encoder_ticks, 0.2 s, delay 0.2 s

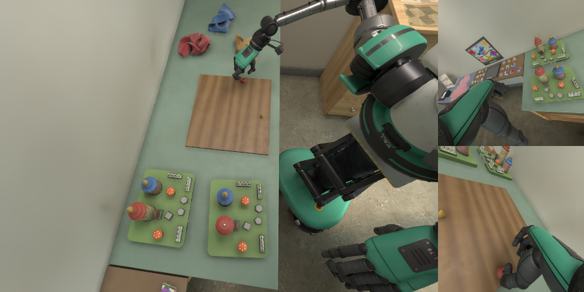R joints 98 128 -101 118 101 -43 -25, 320 -525 77, 0 0 -100, 99 13 0, 24, tips 16 20 106, 16 74 108, 6 44 74, -10 40 66, -21 39 60. L joints 99 47 -45 123 75 -115 62, 438 153 361, 0 0 -100, -100 0 0, 96, tips 15 12 123, 21 -106 124, 4 -106 125, -13 -107 122, -28 -104 102. Torso joints 188. Base. Camera 655 30 797, -12 -37 -92, -92 39 -3
3168,3507,904,3388,3198,1558,1760,24,16,20,106,16,74,108,6,44,74,-10,40,66,-21,39,60,3177,2586,1533,3450,2900,744,2758,96,15,12,123,21,-106,124,4,-106,125,-13,-107,122,-28,-104,102,188,0,0,2048

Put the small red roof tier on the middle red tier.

3190,3508,832,3325,3227,1590,1675,24,16,19,106,17,74,108,6,44,74,-10,40,66,-21,40,59,3181,2585,1535,3448,2902,741,2758,96,15,12,123,21,-106,124,4,-106,125,-13,-107,122,-28,-104,102,186,0,0,2048
